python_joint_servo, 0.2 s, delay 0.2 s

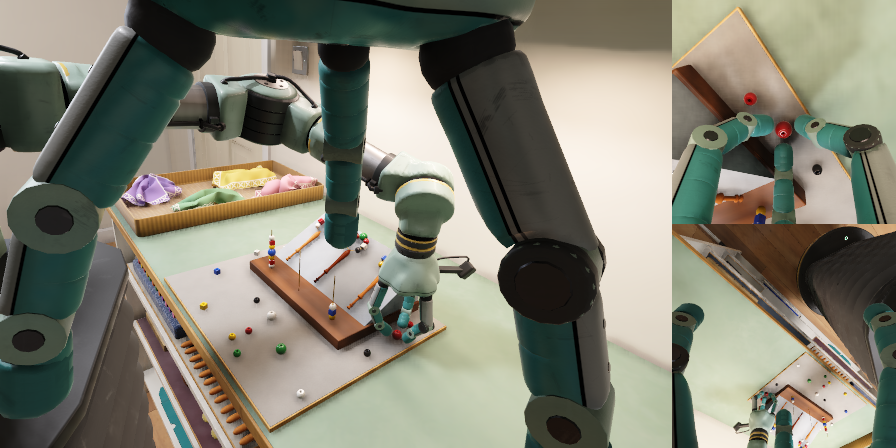R joints 120 42 -78 123 -99 128 97, 330 -171 360, 0 0 -100, -57 82 0, 142, tips 0 -82 147, 71 41 147, -71 41 147. L joints 89 27 -108 76 -114 87 -48, 580 184 33, 0 3 -100, 31 -95 -3, 23, tips 0 19 147, 17 -9 146, -17 -10 147. Torso joints 337. Base. Camera 299 -282 448, 29 87 -41, 95 -29 7
right.servo_j([2.087, 0.730, -1.363, 2.152, -1.735, 2.239, 1.694])
right.gripper.move(0.142)
right.move_thumb(0.000, -0.082, 0.147)
right.move_index(0.071, 0.041, 0.147)
right.move_middle(-0.071, 0.041, 0.147)
left.servo_j([1.550, 0.469, -1.877, 1.328, -1.982, 1.526, -0.839])
left.gripper.move(0.023)
left.move_thumb(0.000, 0.019, 0.147)
left.move_index(0.017, -0.009, 0.146)
left.move_middle(-0.017, -0.010, 0.147)
torso.move(0.337)
base.move(0.000, 0.000, 0.000)

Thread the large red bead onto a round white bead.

left.servo_j([1.534, 0.467, -1.878, 1.321, -1.987, 1.511, -0.836])
left.move_thumb(0.000, 0.020, 0.147)
left.move_index(0.017, -0.010, 0.147)
left.move_middle(-0.017, -0.010, 0.146)
